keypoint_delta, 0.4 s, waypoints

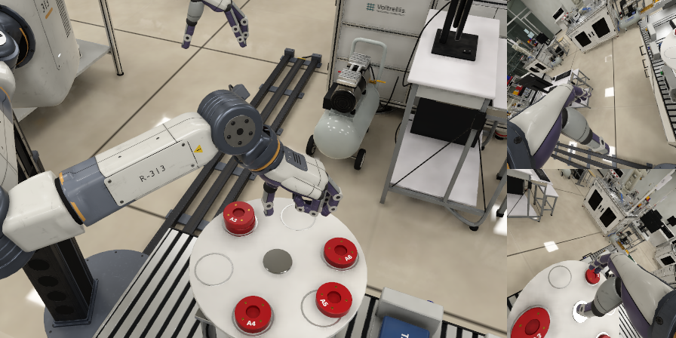R 68 558 494, 0 100 0, 100 0 10, 76, tips 15 1 124, 24 92 125, 6 92 125, -10 40 66, -22 39 60. L -83 457 860, 0 100 0, -100 0 -9, 96, tips 15 12 123, 21 -106 124, 4 -106 125, -13 -107 122, -28 -104 102. Base. Camera 1746, 0 69 72, 100 0 0

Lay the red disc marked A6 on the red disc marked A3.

R556522478496501498505500499t500499500i500500500m500500500r500500500l501500499 L500500500500500500500501500 B500500500
